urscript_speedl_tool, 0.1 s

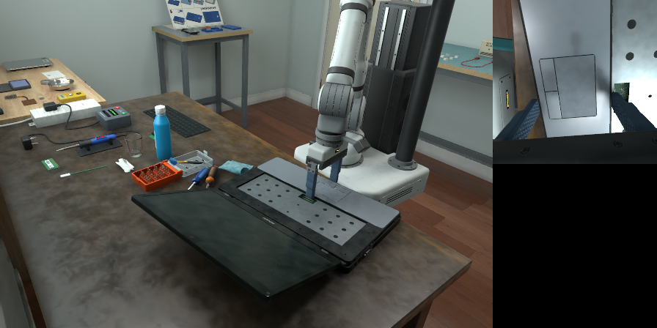R 203 510 809, -1 100 -1, -69 -1 -73, 96. Base. Camera 546, 1 49 87, 100 -2 0

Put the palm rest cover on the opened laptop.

speedl(in_tool([0.002, 0.000, -0.019, 0.00, 0.00, 0.00]), a=5)
rq_move(55)
set_base([0.000, 0.000, 0.00])
